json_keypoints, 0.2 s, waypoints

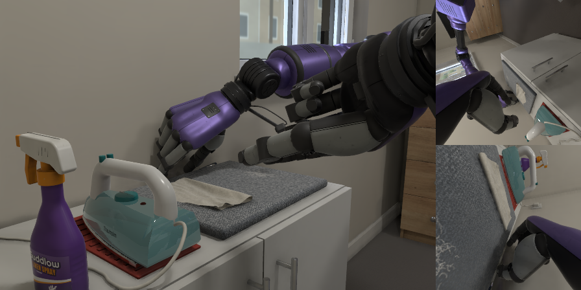R 996 -571 828, 44 -45 -78, 71 71 0, 44, tips 26 34 218, 26 131 219, 11 76 130, -18 70 116, -37 68 104. L 839 -93 979, 80 -46 -38, 56 80 20, 23, tips 26 -47 218, 26 -116 219, 11 -77 130, -17 -70 116, -38 -68 104. Camera 949 470 1112, -6 -98 -20, -100 7 -1
{"right": {"points": [942.3, -517.7, 921.4, 973.1, -593.9, 828.3, 1018.2, -548.8, 828.1], "thumb": [26.0, 33.6, 217.9], "index": [26.2, 131.0, 219.2], "middle": [11.0, 76.0, 129.7], "ring": [-17.5, 70.0, 115.6], "little": [-37.4, 68.1, 104.4]}, "left": {"points": [743.4, -38.1, 1025.0, 851.6, -75.9, 983.2, 827.3, -110.8, 974.5], "thumb": [25.9, -46.7, 218.0], "index": [26.5, -115.9, 219.5], "middle": [11.0, -76.9, 130.1], "ring": [-17.4, -69.9, 115.5], "little": [-37.7, -68.0, 104.2]}}

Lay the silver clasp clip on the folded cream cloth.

{"right": {"points": [940.0, -514.1, 919.7, 970.9, -590.1, 826.6, 1015.7, -545.2, 826.4], "thumb": [26.1, 33.6, 217.9], "index": [26.1, 130.4, 219.2], "middle": [11.0, 76.6, 129.7], "ring": [-17.6, 70.1, 115.2], "little": [-37.1, 68.1, 104.5]}, "left": {"points": [743.7, -38.0, 1024.8, 851.8, -75.8, 983.0, 827.5, -110.7, 974.3], "thumb": [26.0, -46.7, 218.0], "index": [26.0, -116.7, 219.5], "middle": [10.8, -76.7, 129.8], "ring": [-17.5, -70.6, 115.1], "little": [-36.8, -68.0, 103.5]}}
